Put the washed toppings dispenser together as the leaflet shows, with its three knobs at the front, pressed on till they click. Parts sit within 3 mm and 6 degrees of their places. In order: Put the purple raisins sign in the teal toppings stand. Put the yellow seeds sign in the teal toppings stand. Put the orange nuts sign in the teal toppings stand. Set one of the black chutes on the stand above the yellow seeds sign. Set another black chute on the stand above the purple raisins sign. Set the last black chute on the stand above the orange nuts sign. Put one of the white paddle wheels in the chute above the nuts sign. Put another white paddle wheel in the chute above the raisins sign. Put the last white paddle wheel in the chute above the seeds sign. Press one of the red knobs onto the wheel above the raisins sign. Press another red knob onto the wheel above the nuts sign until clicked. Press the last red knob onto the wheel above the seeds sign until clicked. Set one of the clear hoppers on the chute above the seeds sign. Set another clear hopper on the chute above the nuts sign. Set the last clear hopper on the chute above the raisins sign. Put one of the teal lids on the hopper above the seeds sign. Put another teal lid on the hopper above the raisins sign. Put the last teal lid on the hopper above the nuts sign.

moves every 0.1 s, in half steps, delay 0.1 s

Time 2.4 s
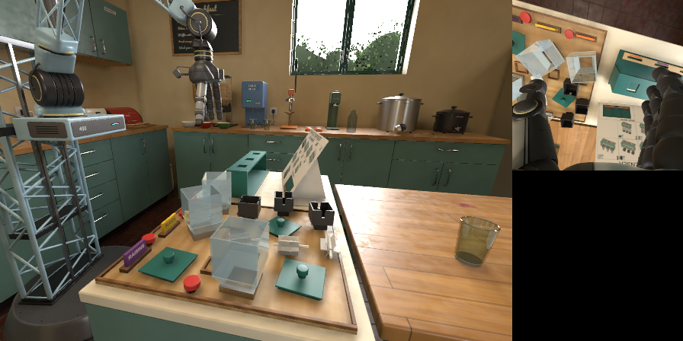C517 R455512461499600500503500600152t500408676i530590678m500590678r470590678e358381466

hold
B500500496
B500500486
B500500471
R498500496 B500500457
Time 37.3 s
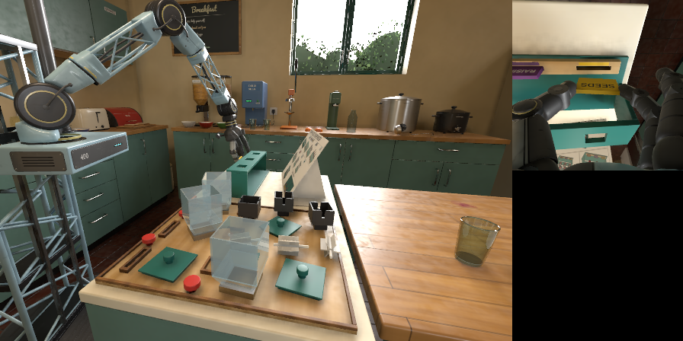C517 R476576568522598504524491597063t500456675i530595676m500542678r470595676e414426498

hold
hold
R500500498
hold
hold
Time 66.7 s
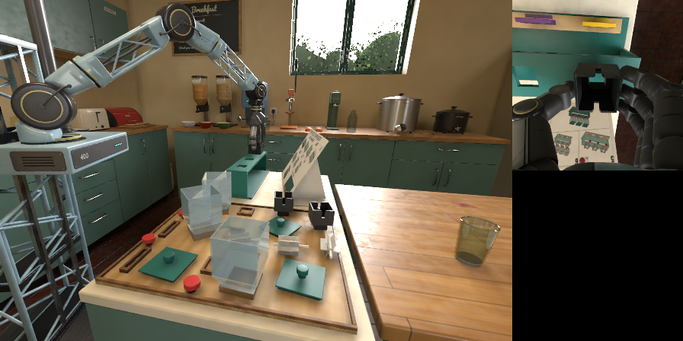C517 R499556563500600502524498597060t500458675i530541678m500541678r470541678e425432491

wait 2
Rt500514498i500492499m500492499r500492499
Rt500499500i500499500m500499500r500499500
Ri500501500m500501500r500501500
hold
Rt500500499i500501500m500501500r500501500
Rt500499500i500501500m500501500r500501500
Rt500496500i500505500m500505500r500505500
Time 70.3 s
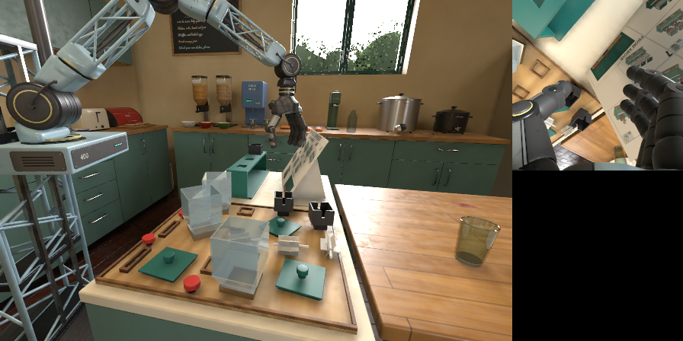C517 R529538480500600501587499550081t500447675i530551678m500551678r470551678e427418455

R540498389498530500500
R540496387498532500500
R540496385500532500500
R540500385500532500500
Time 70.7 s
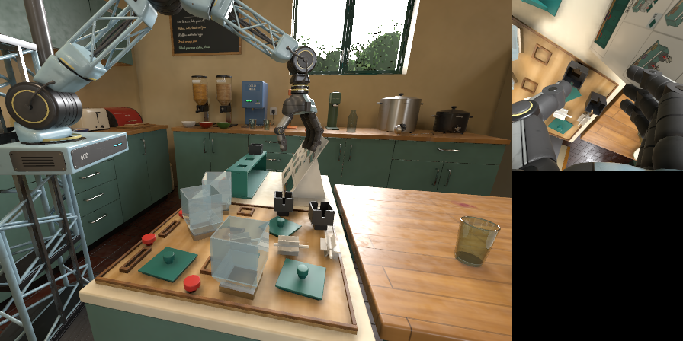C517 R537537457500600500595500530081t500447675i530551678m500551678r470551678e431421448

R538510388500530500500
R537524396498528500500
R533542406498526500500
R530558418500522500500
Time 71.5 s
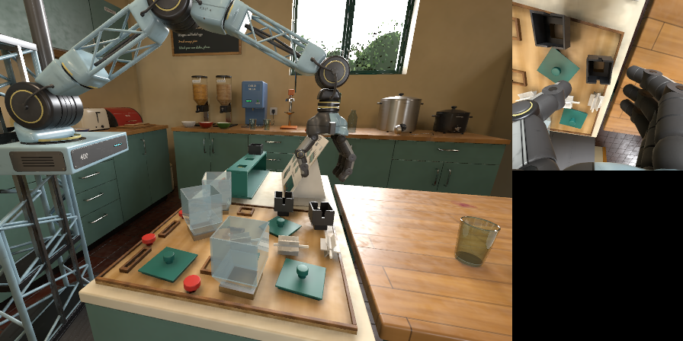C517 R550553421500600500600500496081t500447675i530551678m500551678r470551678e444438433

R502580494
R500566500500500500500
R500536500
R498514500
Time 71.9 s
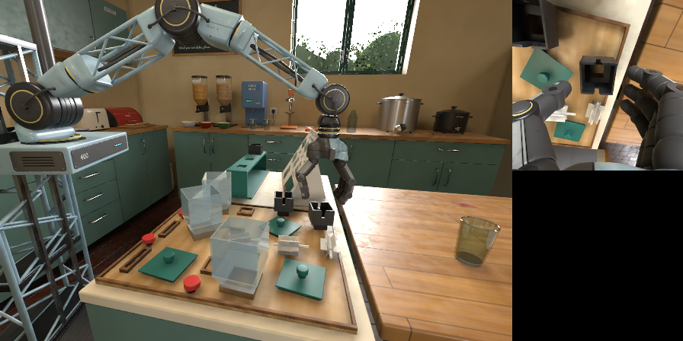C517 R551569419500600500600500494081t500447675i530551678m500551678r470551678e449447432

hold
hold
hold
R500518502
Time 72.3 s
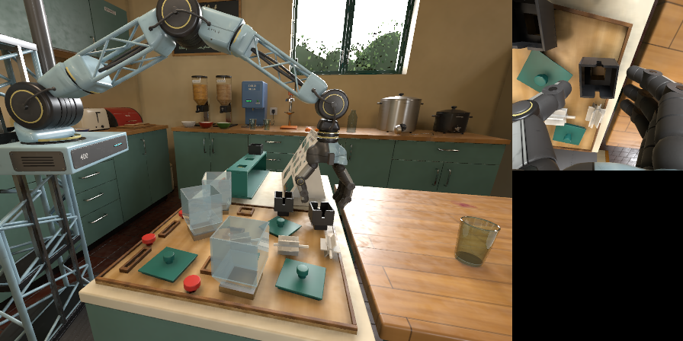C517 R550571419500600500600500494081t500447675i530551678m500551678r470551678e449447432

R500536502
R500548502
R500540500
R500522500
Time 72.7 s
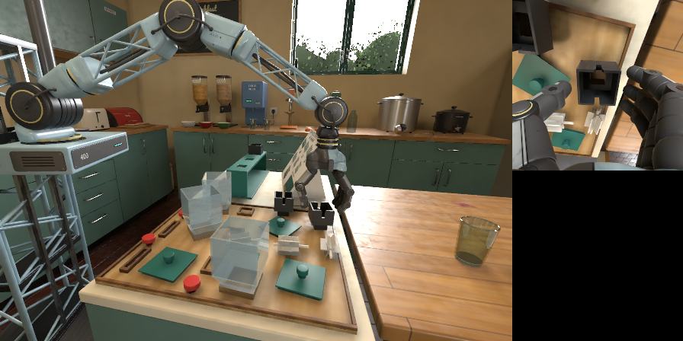C517 R551577419500600500600500494081t500447675i530551678m500551678r470551678e451450432

R500508500
hold
hold
hold
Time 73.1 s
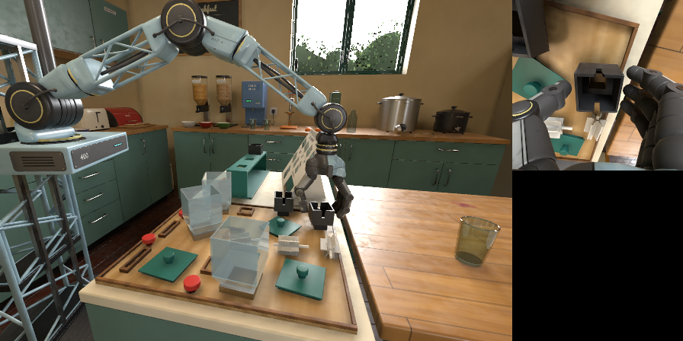C517 R550580419500600500600500494081t500447675i530551678m500551678r470551678e452452432

Rt500504501i500497500m500496500r500496500
Rt500507501i500493500m500493500r500493500
Rt500510500i500490500m500490500r500490500
Rt500512500i500489500m500489500r500489500
Rt500501500i500499500m500499500r500499500
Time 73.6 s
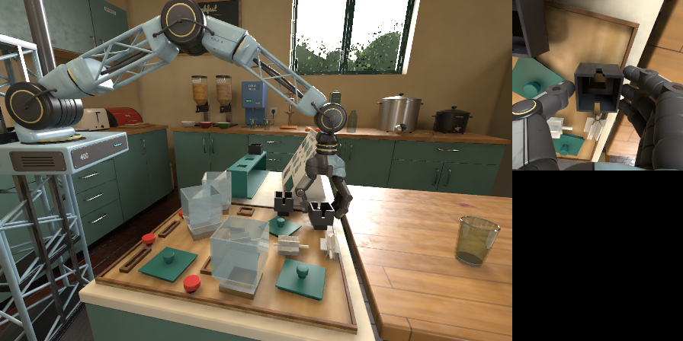C517 R550580419500600500600500494066t500454676i530544678m500544678r470544678e452452432

Rt500508498i500497499m500497499r500497499
Rt500518496i500492499m500492499r500492499
Rt500528492i500485497m500485497r500486497
Rt500526493r500486497
Rt500527493i500484497m500484497r500484497
R500488500
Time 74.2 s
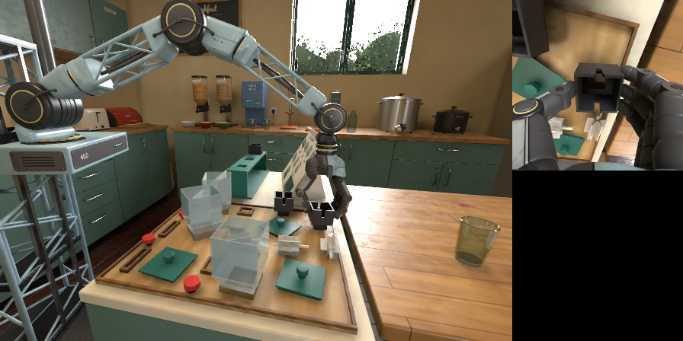C517 R550580419500600500600500494060t500458675i530542678m500541678r470541678e452452432

R500468500
R500452500
R500448500e487474509
R500462500
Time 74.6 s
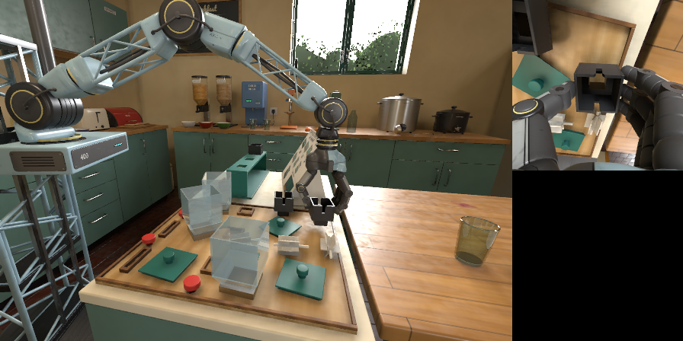C517 R551575419500600500600500494060t500458675i530541678m500541678r470541678e450449432

R500480500
hold
hold
hold
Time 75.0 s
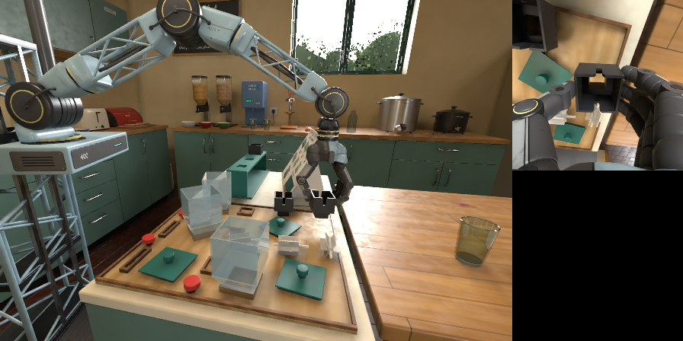C517 R551570419500600500600500494060t500458675i530541678m500541678r470541678e449447433

R498470504
R495438508500498500500
R488410523500492498500
R477410542500484500500
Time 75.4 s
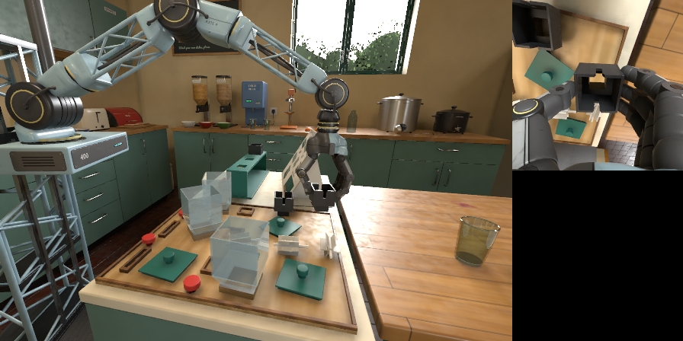C517 R550562420500600500600500495060t500458675i530541678m500541678r470541678e448443434

R465424566500476500500
R456444585500470502500
R449466595500466502500
R449480597500466502500
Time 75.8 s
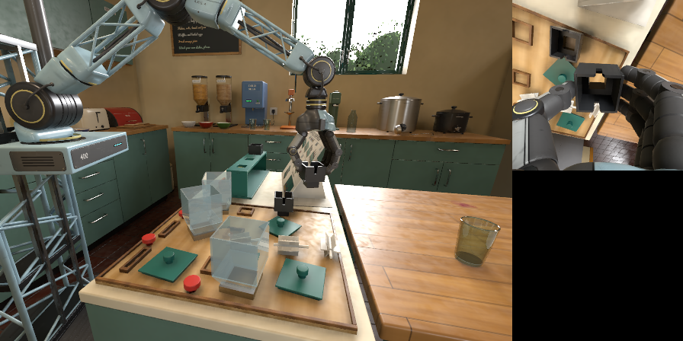C517 R543548434501600500599499512060t500458675i530541678m500541678r470541678e439430438

R447486599500464500500
R447486601500464500500
R447484601500464500500
R447486601500466502500
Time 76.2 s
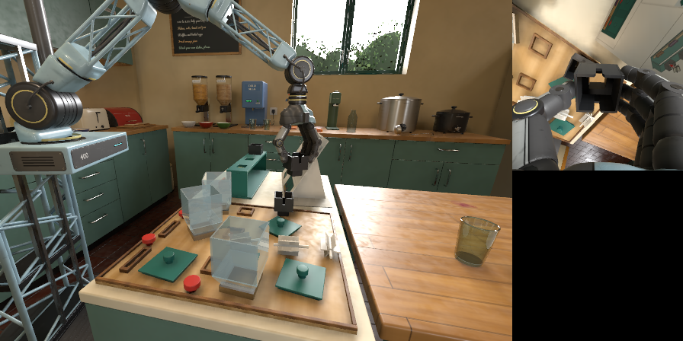C517 R532545454501600500593499537060t500458675i530541678m500541678r470541678e431421445

R449486599500466502500
R449486601502464500500
R447486599502464500500
R447486599500464500500
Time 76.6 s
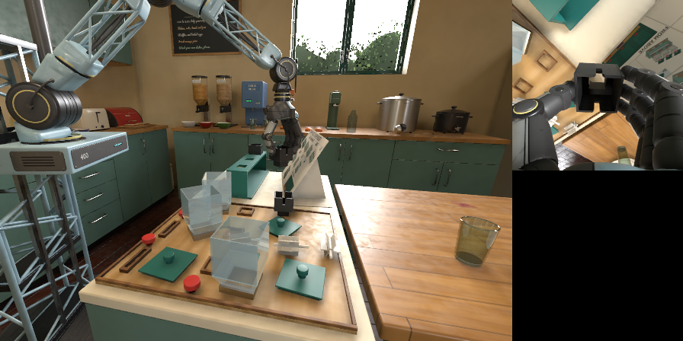C517 R521542474501600501581499559060t500458675i530541678m500541678r470541678e424415451

R447486601500464500500
R447486601500464502500
R447484599500466502500
R449486599500466500500
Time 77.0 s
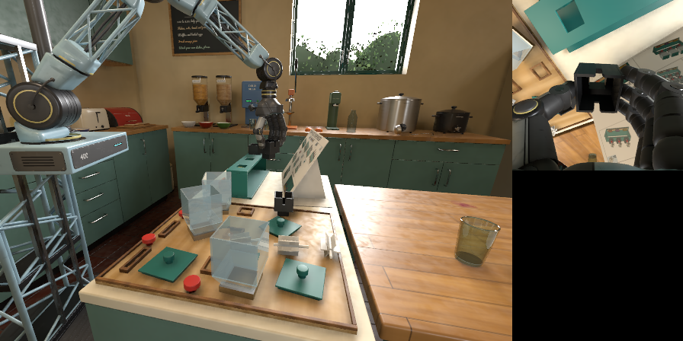C517 R510540494501600501564499577060t500458675i530541678m500541678r470541678e418410457

R447486601502464500500
R447486599502464500500
R447486599500464500500
R449490597500466500500
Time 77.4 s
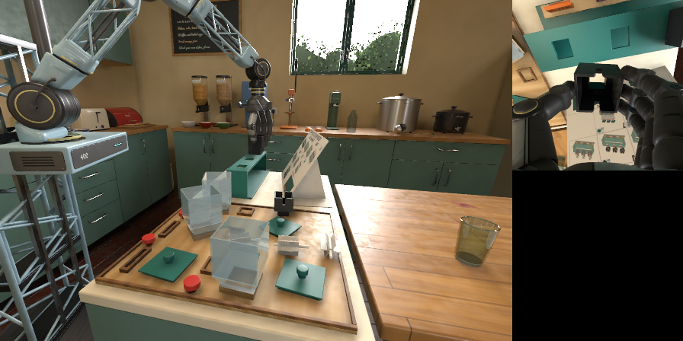C517 R500537514501600501543498590060t500458675i530541678m500541678r470541678e414408462

R454514585500470500500
R465542566500476500500
R481564539
R493562516502494500500
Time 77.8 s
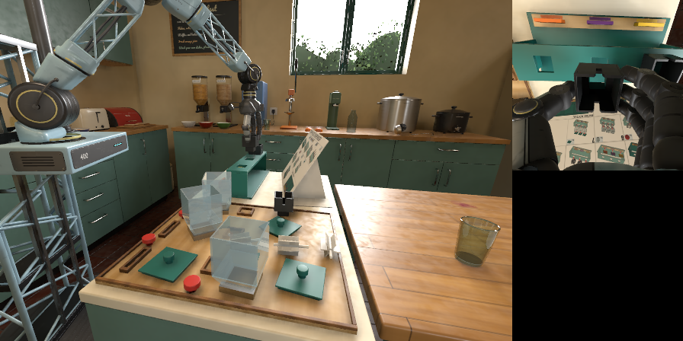C517 R491542529501600501524499597060t500458675i530541678m500541678r470541678e413409469

R500540500
R500514496502500500500
R498500500
R498498500
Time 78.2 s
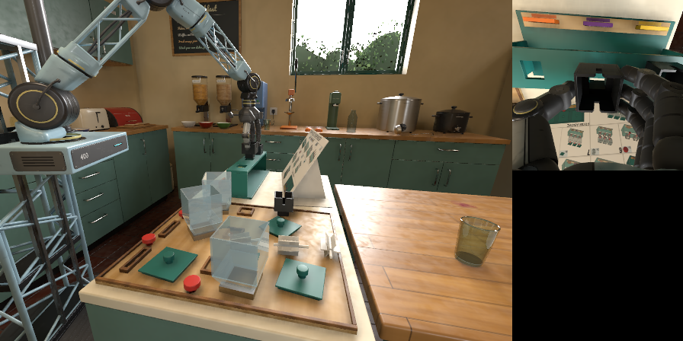C517 R491549530501600502523498597060t500458675i530541678m500541678r470541678e416413471

hold
hold
R498500498500500502500
R498504498
R500508498500500502500
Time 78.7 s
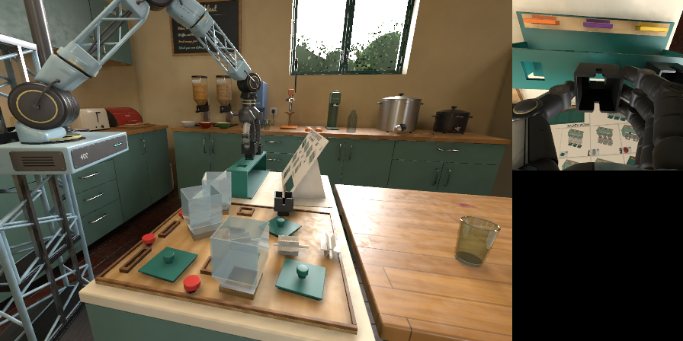C517 R491549530500600502523498597060t500458675i530541678m500541678r470541678e416413470

R500510500
R500512500
R500516500
R498520500
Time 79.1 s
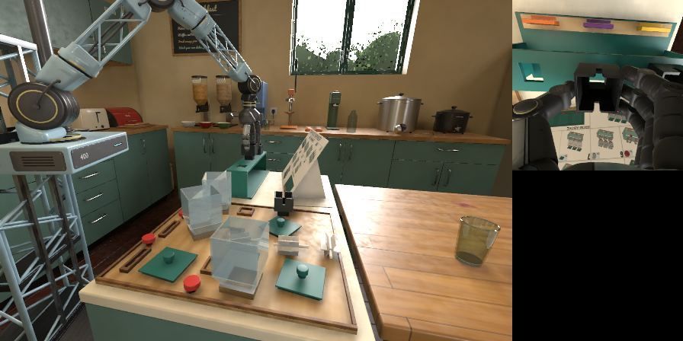C517 R491551530500600502523499597060t500458675i530541678m500541678r470541678e417414471

R498522500
R498520500
R500518500
R500512500
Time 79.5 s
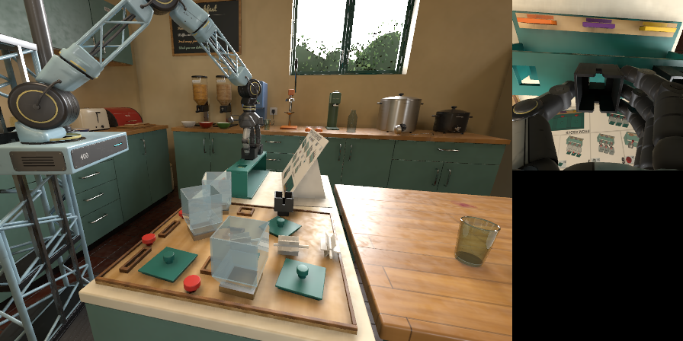C517 R491555530500600502523499597060t500458675i530541678m500541678r470541678e419415472

R500508500
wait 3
Rt500514498i500492499m500492499r500492499
Rt500499500i500499500m500499500r500499500
Ri500501500m500501500r500501500
hold
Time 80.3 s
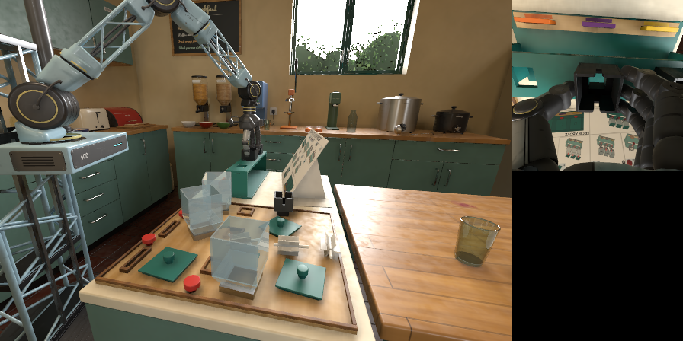C517 R491557530500600501523499597062t500456675i530542678m500542678r470542678e420416472

Rt500501500i500501500m500501500r500501500
Rt500499500i500501500m500501500r500501500
Rt500495500i500505500m500505500r500505500
Rt500492500i500507500m500507500r500507500
Ri500505500m500505500r500505500
Rt500496500
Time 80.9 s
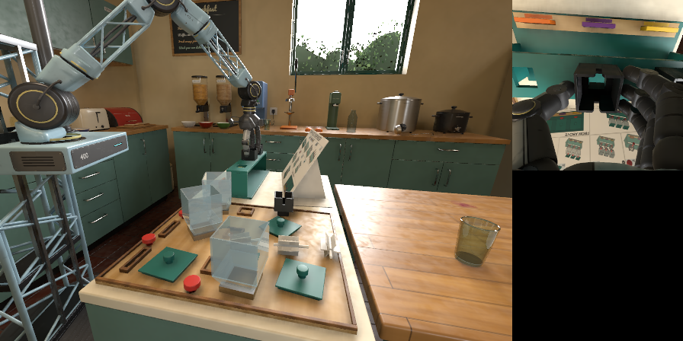C517 R491557530500600502523499597071t500452675i530547678m500547678r470547678e420416472

Rt500499500
hold
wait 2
R498470500t500498500i500503500m500503500r500503500
R500442496500502500500
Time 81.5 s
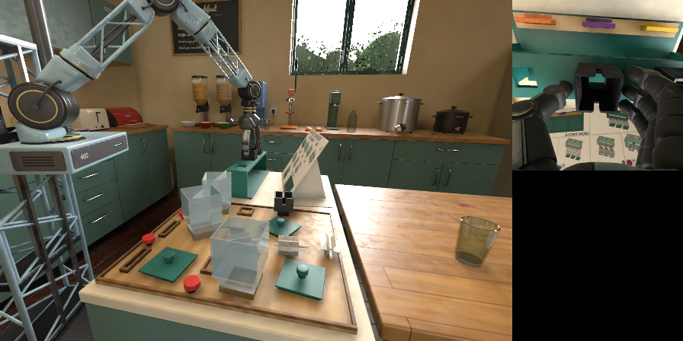C517 R491557530500600502523499597077t500449675i530549678m500549678r470549678e420416472

R505420482500508500500
R513428465498516500500i500501500
R522460441498526500500
R527494426500534502500
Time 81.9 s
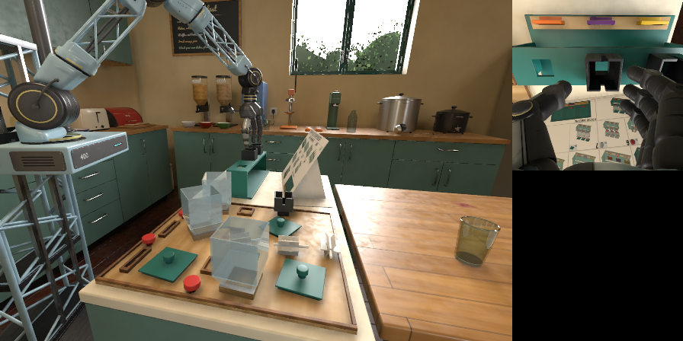C517 R492542525500600501530499595081t500447675i530551678m500551678r470551678e414410468

R532516414500540502500
R532518414500540502500
R530516416500540500500
R530516416500538500500
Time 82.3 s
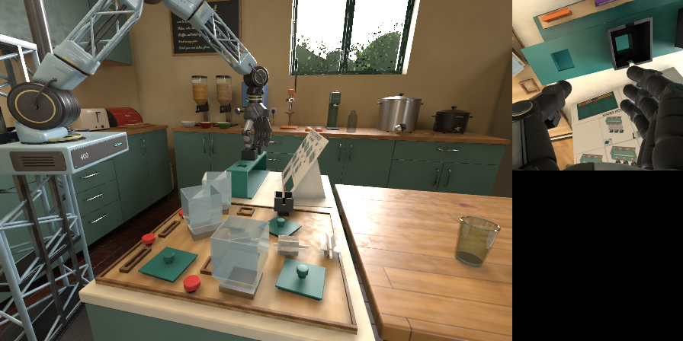C517 R498545509499600501555499584081t500447675i530551678m500551678r470551678e415410463

R532518414500538500500
R530516416500538500500
R530516416498540500500
R530516416498540500500e511508489
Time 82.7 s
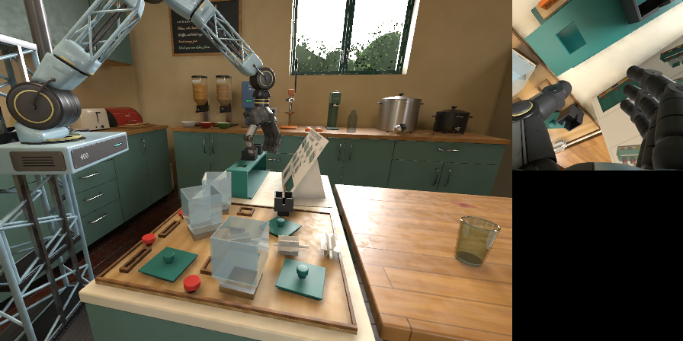C517 R505548492500600501575499566081t500447675i530551678m500551678r470551678e418410459

R530518416498538500500e513510489
R530516416500538500500
R530516414500538498500
R532516414500540498500
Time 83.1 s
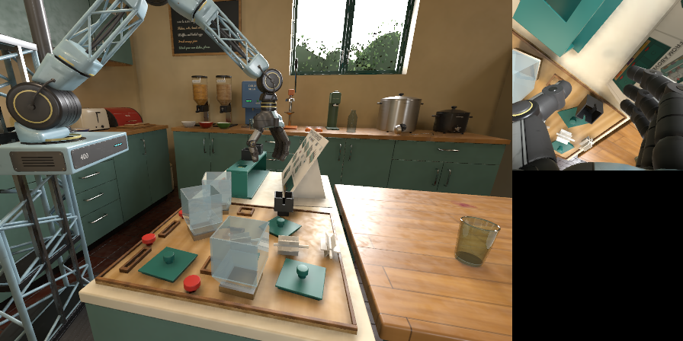C517 R511552475499600501590500543081t500447675i530551678m500551678r470551678e421412456

R532516416498540500500
R530518416500538500500
R530520416500538500500
R530522416500538500500
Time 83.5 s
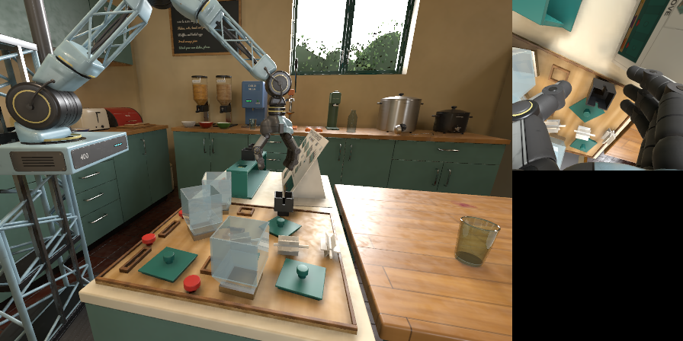C517 R517555458500600501599500517081t500447675i530551678m500551678r470551678e425416451

R528536422498536500500
R525556434498532500500
R517566455498520498500
R508566476500510498500
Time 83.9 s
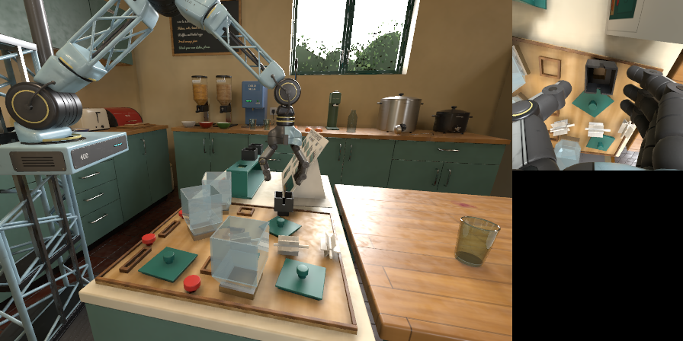C517 R523564443499600500600501492081t500447675i530551678m500551678r470551678e431422447

R501542492
R500516498
hold
hold
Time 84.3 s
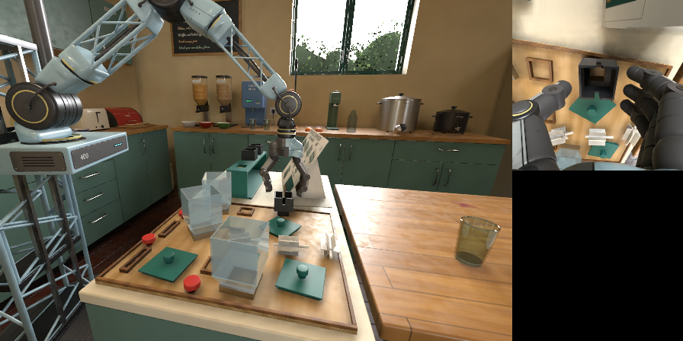C517 R523571442500600500599500490081t500447675i530551678m500551678r470551678e436427446

hold
R500518500
R500534500500502500500
R500546500
R500538500
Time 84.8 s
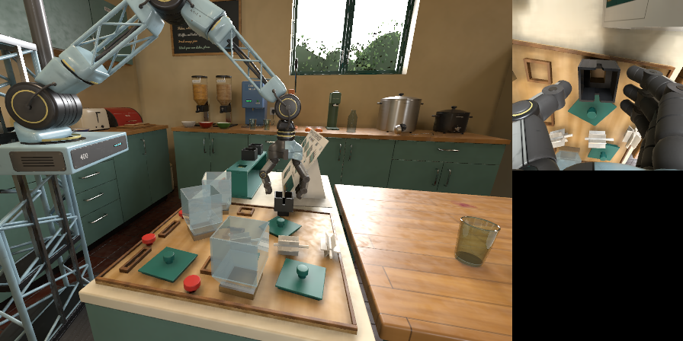C517 R523574442500600500599500489081t500447675i530551678m500551678r470551678e437428446

R498524500
hold
hold
hold
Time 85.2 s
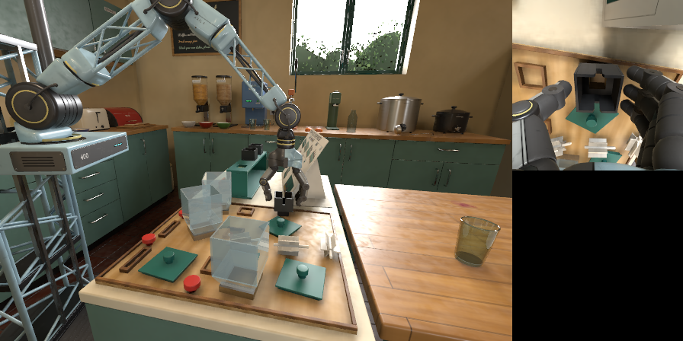C517 R523580442500600500599500489081t500447675i530551678m500551678r470551678e439431446

hold
Rt500504500i500496500m500496500r500496500
Rt500507500i500493500m500493500r500493500
Rt500510500i500490500m500490500r500490500
Rt500512500i500489500m500489500r500489500
Rt500501500i500499500m500499500r500500501
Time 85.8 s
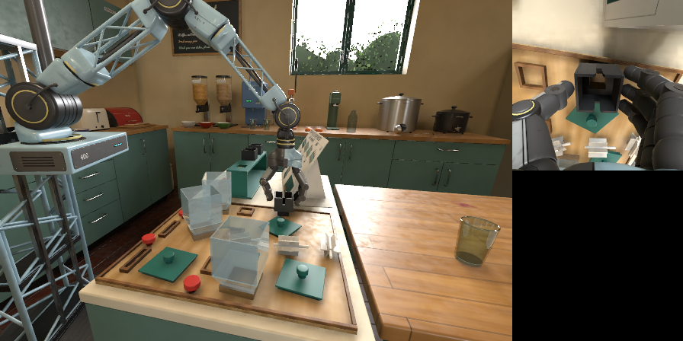C517 R523580442500600500599500489069t500452675i530545678m500545678r470545678e439431446

Rt500507500i500497500m500497500r500497500
Rt500518497i500492499m500492499r500492499
Rt500528493i500486497m500486497r500486497
Ri500486497r500486497
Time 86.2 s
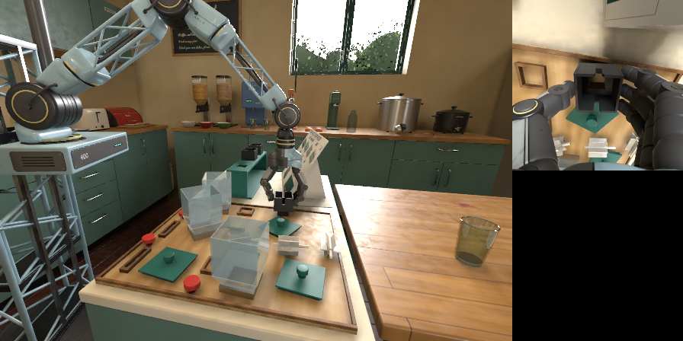C517 R523580442500600500599500489062t500457676i530542678m500542678r470542678e439431446

Rt500527492i500483497m500483497r500483497
R500488500
R500468500
R500452500
R500448500
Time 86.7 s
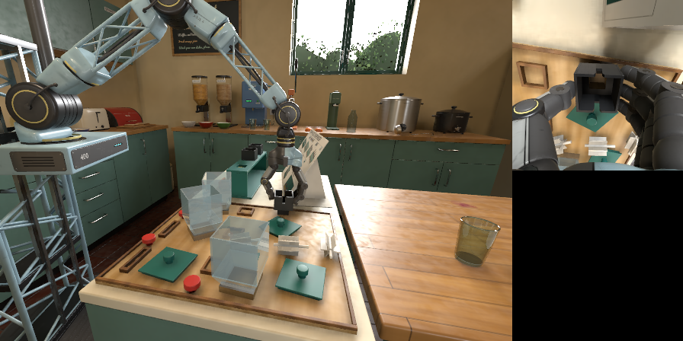C517 R523577442500600500599500489060t500458676i530541678m500541678r470541678e438430446

R500462500
hold
hold
hold
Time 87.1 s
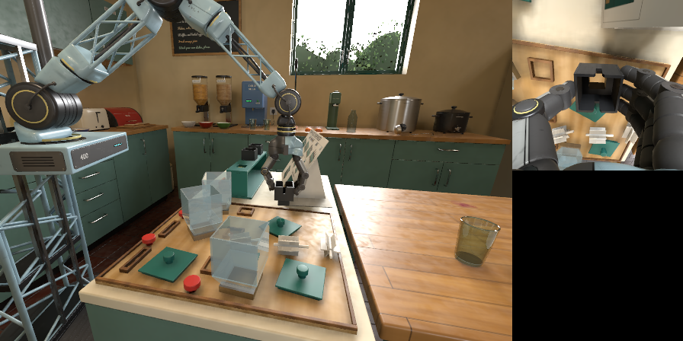C517 R523569442500600500599500489060t500458676i530541678m500541678r470541678e435426446

hold
R493468508500492500500
R485442519500484500500
R473434536500474500500
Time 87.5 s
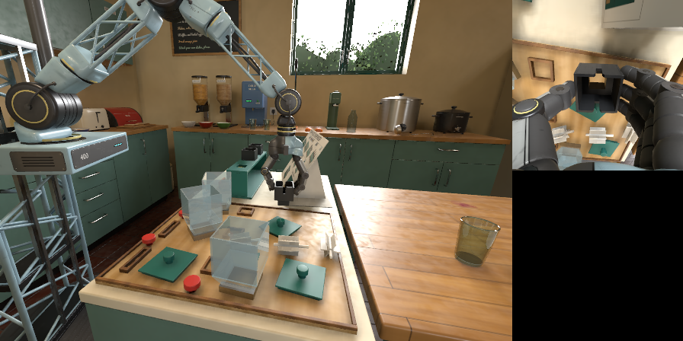C517 R523568442500600500600500491060t500458676i530541678m500541678r470541678e434425446

R464454550500466500500
R464468556500462500500
R460470555500460500500
R460470553500460502500
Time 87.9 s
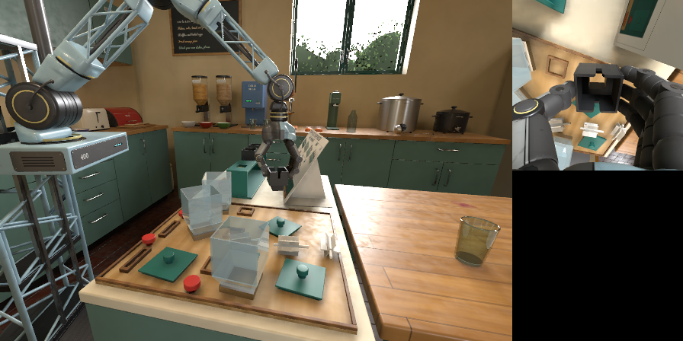C517 R517558451501600500599499512060t500458676i530541678m500541678r470541678e426416448

R462472553500460502500
R462474555500460502500
R460472555500460500500
R460472555500460500500
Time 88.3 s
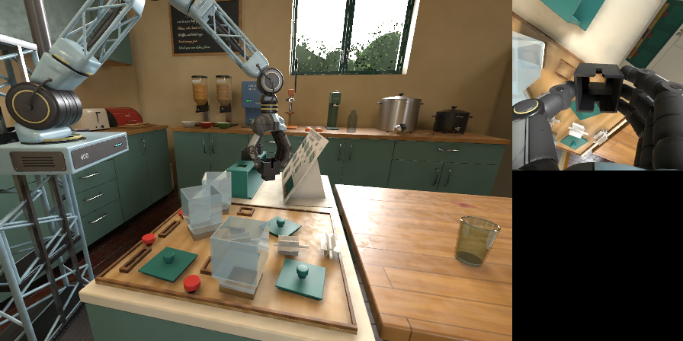C517 R509552462500600500592499540060t500458676i530541678m500541678r470541678e420410449

R460472555500460500500
R462474553500460500500
R460474555500460502500
R462472553500460502500
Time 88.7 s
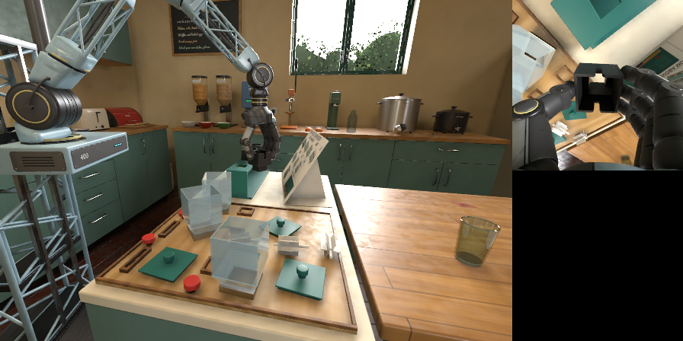C517 R501547473501600500577499564060t500458676i530541678m500541678r470541678e413405450

R462472555500460500500
R460472553500460500500
R460472553500460500500
R462472555502460502500
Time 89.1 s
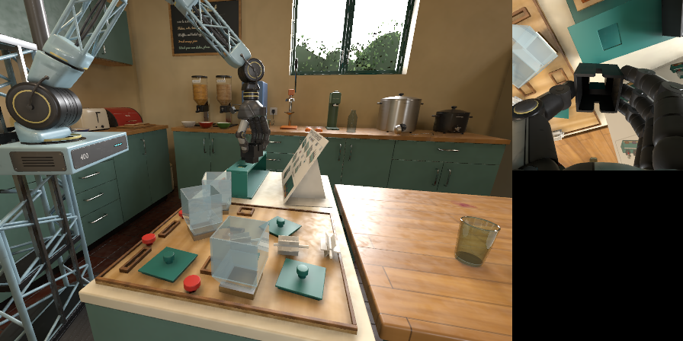C517 R493541484501600500556499583060t500458676i530541678m500541678r470541678e407401451

R462478553500462502500
R465500548500464502500
R469528542500470500500
R484554525502482500500
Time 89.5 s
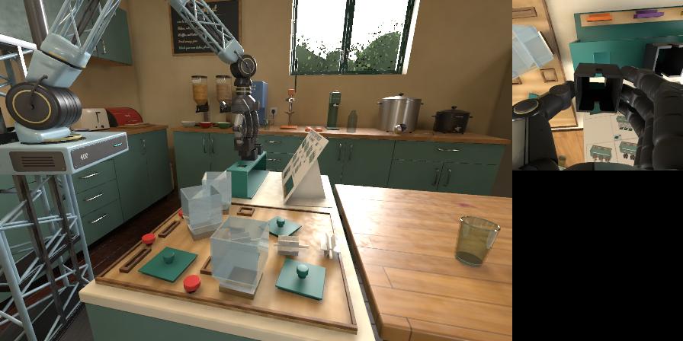C517 R485538494500600501531499595060t500458676i530541678m500541678r470541678e403399452

R493562510
R500544500
hold
hold
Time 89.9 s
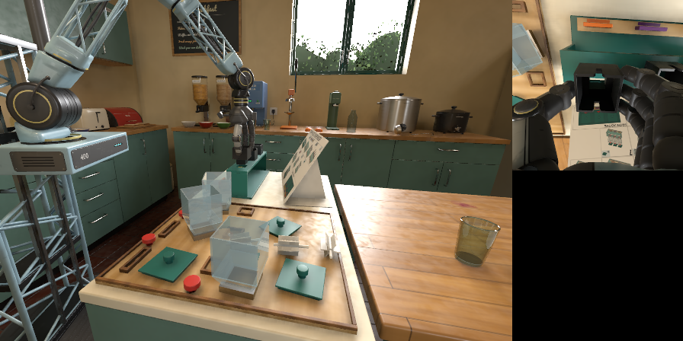C517 R483548498500600501523499597060t500458676i530541678m500541678r470541678e408402454

hold
hold
R498500498
R498502496498500502500
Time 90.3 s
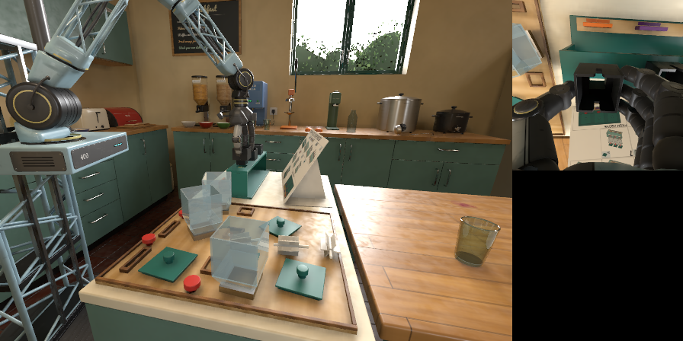C517 R483548498500600501524499597060t500458676i530541678m500541678r470541678e408402454

R498504498
R500508500
R500512500
R500514498
